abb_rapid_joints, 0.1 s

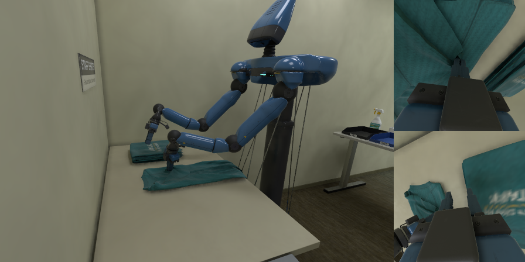R joints 7 37 80 15 -96 0, 707 -231 145, 38 22 -90, 0 -97 -24, 36. L joints -22 34 68 15 -92 42, 604 -56 33, 6 -31 -95, 31 -90 31, 2. Torso joints 616. Base. Camera 839 1029 571, -33 -90 -27, -94 34 3
T_ROB_R: MoveAbsJ [6.8,37.0,80.5,15.4,-96.2,0.5], vmax, fine, tool0;
T_ROB_R: g_MoveTo 36.3;
T_ROB_L: MoveAbsJ [-21.7,33.6,67.9,15.4,-91.5,41.9], vmax, fine, tool0;
T_ROB_L: g_MoveTo 2.3;
Set_torso [615.9];
Set_base [0.0,0.0,0.0];

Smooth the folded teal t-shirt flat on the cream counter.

T_ROB_R: MoveAbsJ [6.8,37.0,80.5,15.3,-96.2,0.5], vmax, fine, tool0;
T_ROB_L: MoveAbsJ [-20.7,33.3,70.9,15.9,-93.8,41.0], vmax, fine, tool0;
T_ROB_L: g_MoveTo 0.0;
Set_base [-0.1,0.0,0.0];
